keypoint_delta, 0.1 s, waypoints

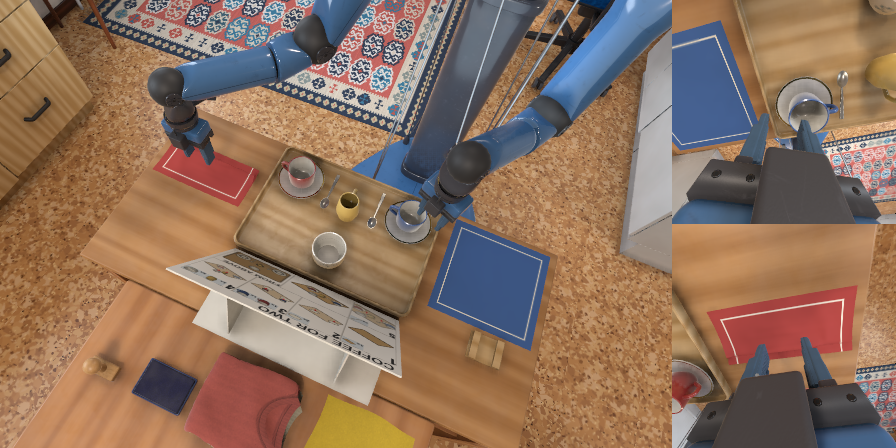R -276 855 572, 4 100 -1, -92 4 39, 47. L 275 810 399, 0 100 0, -69 -1 72, 42. Base. Camera 926, 6 91 42, 100 -7 0

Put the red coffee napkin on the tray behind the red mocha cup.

R500507499 L548507473512500506491499490 B500499500
